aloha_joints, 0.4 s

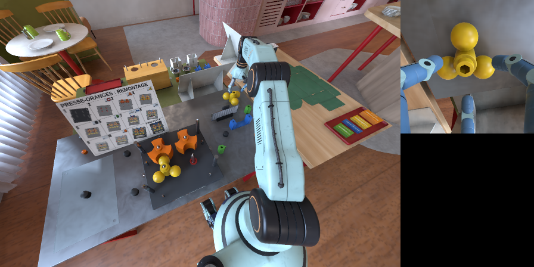R joints 26 56 41 4 75 -75, 600 -296 921, 0 0 -100, 66 75 0, 69, tips 0 -43 146, 37 21 146, -37 22 146. Torso joints 255. Base. Camera 38 183 1489, 49 -21 -85, -38 -92 0
[0.451, 0.982, 0.716, 0.072, 1.308, -1.312, 0.49, 0.000, -0.043, 0.146, 0.037, 0.021, 0.146, -0.037, 0.022, 0.146, 0.255, 0.000, 0.000, 0.000]

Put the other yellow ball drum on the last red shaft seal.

[0.449, 1.055, 0.617, 0.071, 1.334, -1.326, 0.49, 0.000, -0.042, 0.146, 0.038, 0.022, 0.146, -0.037, 0.022, 0.146, 0.255, 0.000, 0.000, 0.000]
